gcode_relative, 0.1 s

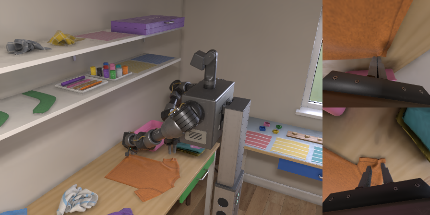R 349 -205 66, 0 0 -100, -59 -80 0, 27. L 616 -103 33, 25 -46 -85, 96 3 27, 1. Base. Camera -406 1439 1152, 42 -82 -38, -89 -46 2

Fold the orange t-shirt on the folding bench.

T1 G91 G1 X0.4 Y-0.9 Z0.5 A0.1 B0.1 C4.0 S27.0
T2 G91 G1 X0.0 Y0.0 Z0.0 A0.0 B0.0 C0.0 S0.7
